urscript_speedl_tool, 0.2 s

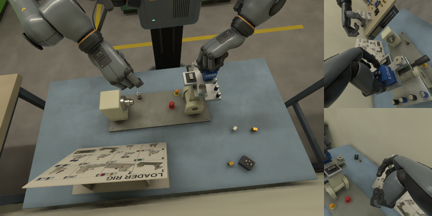R -105 405 278, 34 93 16, 43 0 -90, 17, tips 17 23 107, 26 69 109, 6 44 75, -13 40 66. L 138 448 334, 1 97 -24, 95 6 29, 21, tips 17 -20 124, 26 -69 125, 6 -45 63, -14 -43 57. Base. Camera 752, -5 92 40, 100 5 0

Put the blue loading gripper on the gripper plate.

speedl(in_tool([0.000, 0.000, 0.000, 0.00, 0.00, 0.00]), a=5) # right
rq_move(211) # right
set_thumb([0.000, 0.000, 0.000]) # right
set_index([0.000, 0.000, 0.000]) # right
set_middle([0.000, 0.000, 0.000]) # right
set_ring([0.000, 0.000, 0.000]) # right
speedl(in_tool([-0.002, -0.002, 0.011, 0.01, 0.00, 0.06]), a=5) # left
rq_move(241) # left
set_thumb([0.000, 0.000, 0.000]) # left
set_index([0.000, 0.000, 0.000]) # left
set_middle([0.000, 0.000, 0.000]) # left
set_ring([0.000, 0.000, 0.000]) # left
set_base([0.000, 0.000, 0.00])
